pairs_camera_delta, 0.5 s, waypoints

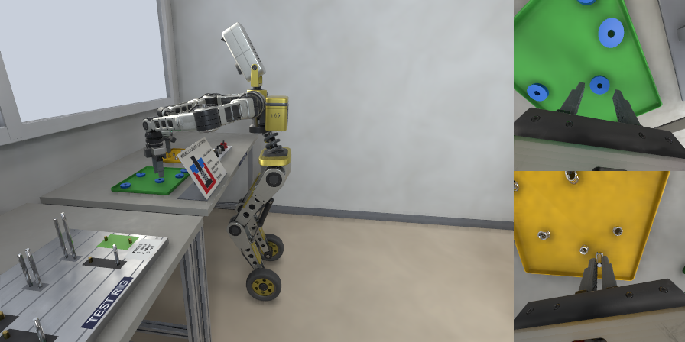R -499 -117 1498, 0 94 34, 18 34 -92, 10. L -427 6 1151, 0 94 34, 60 27 -75, 52. Base. Camera 449, 0 -94 -34

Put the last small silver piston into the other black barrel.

R: position x=+0 y=-18 z=-6 grip=-4
